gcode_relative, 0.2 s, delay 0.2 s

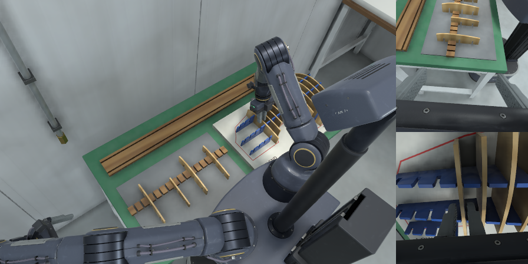R 337 -377 66, -26 3 -97, -11 -99 -1, 16. L 395 510 211, -9 -76 -64, -99 11 0, 110. Base. Camera -22 465 1191, 37 -42 -83, -69 -72 5

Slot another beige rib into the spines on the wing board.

T1 G91 G1 X4.3 Y37.6 Z3.1 A-0.1 B-0.1 C0.0 S21.2
